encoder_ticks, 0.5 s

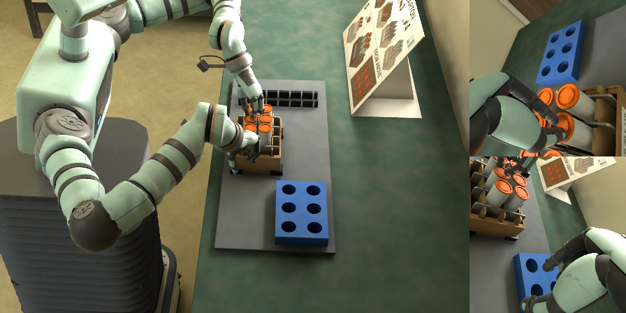R joints 78 87 -43 120 120 -77 33, 481 -215 175, 0 0 -100, 71 70 0, 23, tips 13 15 105, 12 64 105, 5 37 62. L joints 98 51 -64 115 97 -81 68, 483 -1 140, 0 -1 -100, -71 70 -1, 0, tips 13 -30 104, 13 -48 105, 5 -37 63. Torso joints 173. Base. Camera 544 -1227 1146, -6 73 -68, 100 7 -2
2933,3037,1560,3409,3416,1171,2420,23,13,15,105,12,64,105,5,37,62,3165,2630,1325,3356,3150,1124,2819,0,13,-30,104,13,-48,105,5,-37,63,173,0,0,2048

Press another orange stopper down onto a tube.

2936,3039,1561,3413,3418,1169,2424,23,13,15,105,12,63,105,5,37,61,3174,2675,1340,3373,3195,1119,2797,1,13,-29,104,13,-49,105,5,-37,63,172,0,0,2048
